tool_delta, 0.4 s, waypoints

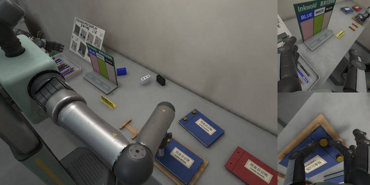R 68 845 433, -1 100 0, -19 0 98, 20, tips 0 -20 145, 23 78 145, 0 17 146, -23 77 145. L -569 638 1033, 85 51 -10, -3 -13 -99, 126, tips 0 76 145, 23 -74 147, 0 -74 147, -23 -74 147. Base. Camera 900, -3 71 71, 100 4 0

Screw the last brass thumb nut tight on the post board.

R500501498500500404519t500491500i500519489m500510500r500517490 L500500500500500500500 B500500500
